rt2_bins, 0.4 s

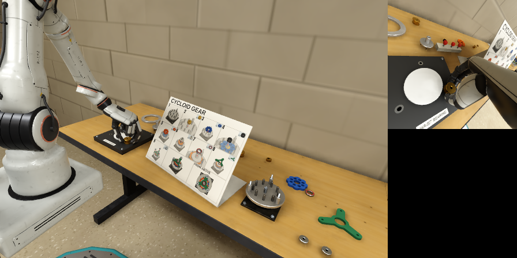R 487 70 43, 0 0 -100, 58 -82 0, 30, tips 21 39 176, 33 92 178, 8 90 178, -15 60 80, -31 59 72. Base. Camera -213 -624 565, 81 39 -43, 46 -89 5

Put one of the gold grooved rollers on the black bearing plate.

0 128 128 128 128 128 128 155 128 120 128 128 137 128 128 136 128 128 125 137 128 126 135 128 128 128
